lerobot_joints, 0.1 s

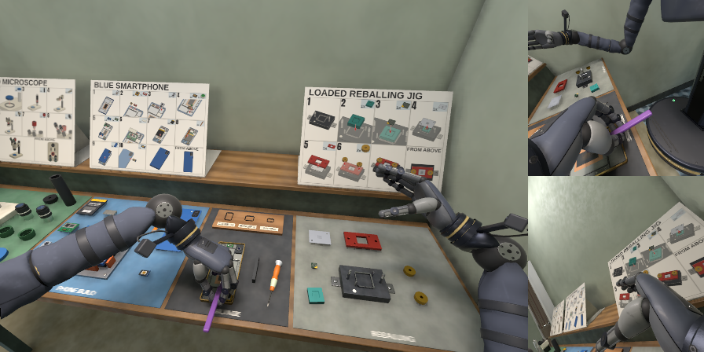R joints 22 20 10 97 99 -55 8, 589 -198 1008, 13 99 -6, 90 -10 42, 96, tips 15 -12 123, 21 106 124, 4 106 125, -13 107 122, -28 104 102. L joints 51 53 -59 105 110 -77 -42, 402 155 816, -32 -8 -94, -3 100 -7, 6, tips 15 -37 124, 24 -58 125, 6 -58 124, -10 -43 56, -22 -41 51. Torso joints 595. Base. Camera 138 12 1326, 82 11 -56, 14 -99 0
{"right_j1.pos": 22.1, "right_j2.pos": 19.6, "right_j3.pos": 9.7, "right_j4.pos": 96.9, "right_j5.pos": 98.8, "right_j6.pos": -55.4, "right_j7.pos": 8.4, "right_grip.pos": 100, "right_thumb_x.pos": 15.0, "right_thumb_y.pos": -12.0, "right_thumb_z.pos": 123.1, "right_index_x.pos": 21.1, "right_index_y.pos": 105.6, "right_index_z.pos": 124.2, "right_middle_x.pos": 3.9, "right_middle_y.pos": 106.2, "right_middle_z.pos": 125.3, "right_ring_x.pos": -12.5, "right_ring_y.pos": 106.7, "right_ring_z.pos": 121.6, "right_little_x.pos": -28.1, "right_little_y.pos": 104.4, "right_little_z.pos": 102.2, "left_j1.pos": 51.4, "left_j2.pos": 52.8, "left_j3.pos": -58.6, "left_j4.pos": 104.5, "left_j5.pos": 109.5, "left_j6.pos": -76.5, "left_j7.pos": -41.5, "left_grip.pos": 6, "left_thumb_x.pos": 15.0, "left_thumb_y.pos": -36.9, "left_thumb_z.pos": 124.0, "left_index_x.pos": 24.0, "left_index_y.pos": -58.3, "left_index_z.pos": 125.2, "left_middle_x.pos": 5.8, "left_middle_y.pos": -57.9, "left_middle_z.pos": 124.3, "left_ring_x.pos": -10.0, "left_ring_y.pos": -43.0, "left_ring_z.pos": 55.8, "left_little_x.pos": -21.9, "left_little_y.pos": -41.5, "left_little_z.pos": 50.8, "t1.pos": 595.4, "forward.pos": 0.0, "left.pos": 0.0, "turn_left.pos": 0.0}

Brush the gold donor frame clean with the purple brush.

{"right_j1.pos": 22.1, "right_j2.pos": 19.6, "right_j3.pos": 9.7, "right_j4.pos": 96.9, "right_j5.pos": 98.8, "right_j6.pos": -55.4, "right_j7.pos": 8.4, "right_grip.pos": 100, "right_thumb_x.pos": 14.9, "right_thumb_y.pos": -11.9, "right_thumb_z.pos": 123.1, "right_index_x.pos": 21.1, "right_index_y.pos": 105.6, "right_index_z.pos": 124.2, "right_middle_x.pos": 3.9, "right_middle_y.pos": 106.2, "right_middle_z.pos": 125.3, "right_ring_x.pos": -12.6, "right_ring_y.pos": 106.7, "right_ring_z.pos": 121.6, "right_little_x.pos": -28.1, "right_little_y.pos": 104.3, "right_little_z.pos": 102.2, "left_j1.pos": 53.4, "left_j2.pos": 49.5, "left_j3.pos": -58.6, "left_j4.pos": 98.9, "left_j5.pos": 109.5, "left_j6.pos": -78.9, "left_j7.pos": -43.0, "left_grip.pos": 0, "left_thumb_x.pos": 18.0, "left_thumb_y.pos": -63.0, "left_thumb_z.pos": 112.2, "left_index_x.pos": 21.4, "left_index_y.pos": -44.9, "left_index_z.pos": 120.0, "left_middle_x.pos": 5.3, "left_middle_y.pos": -46.7, "left_middle_z.pos": 119.1, "left_ring_x.pos": -10.1, "left_ring_y.pos": -43.2, "left_ring_z.pos": 55.7, "left_little_x.pos": -21.6, "left_little_y.pos": -41.5, "left_little_z.pos": 50.7, "t1.pos": 595.4, "forward.pos": 0.0, "left.pos": 0.0, "turn_left.pos": 0.0}
